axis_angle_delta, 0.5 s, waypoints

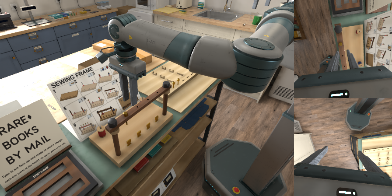R 437 -278 430, 0 0 -100, 0 100 0, 128. L 221 801 264, -1 1 -100, 96 29 -1, 32. Base. Camera -259 1015 679, 67 -41 -62, -53 -85 -2

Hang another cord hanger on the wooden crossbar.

right position: 0.0 0.0 0.0; rotation: 1.00 -0.02 0.00 0.1
left position: 10.1 -17.4 -0.9; rotation: -0.99 -0.12 -0.04 0.6
base: 0.0 0.0 0.0
